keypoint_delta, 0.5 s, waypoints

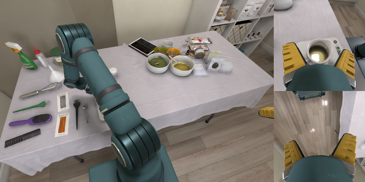R 406 377 131, 0 100 0, -29 0 96, 87. L -182 650 482, 84 54 4, 4 0 -100, 87. Camera 754, 0 80 60, 100 0 0

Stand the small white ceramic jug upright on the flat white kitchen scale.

R500500500 L429441496499500501499500501
